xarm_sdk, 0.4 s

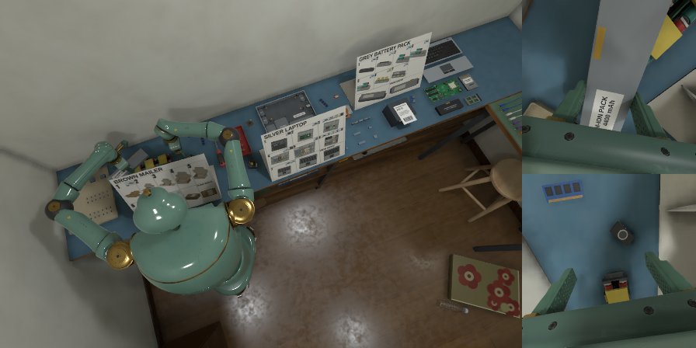R 554 -43 106, 0 0 -100, -100 0 0, 95. L 563 245 69, 0 0 -100, -88 -47 0, 59. Base. Camera -105 -274 1354, 29 -8 -95, -34 -94 -2
right.set_servo_cartesian([554.3, -43.3, 106.4, 179.9, -0.1, -90.0])
right.set_gripper_position(734)
left.set_servo_cartesian([562.8, 244.6, 69.2, 179.9, 0.1, -61.9])
left.set_gripper_position(458)
base.move(0.0, 0.0, 0.0)

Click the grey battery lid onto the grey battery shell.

right.set_servo_cartesian([554.2, -43.3, 106.4, 179.8, -0.1, -90.0])
left.set_servo_cartesian([563.8, 222.9, 70.7, 180.1, 0.0, -76.7])
left.set_gripper_position(381)
base.move(0.0, -0.1, 0.0)
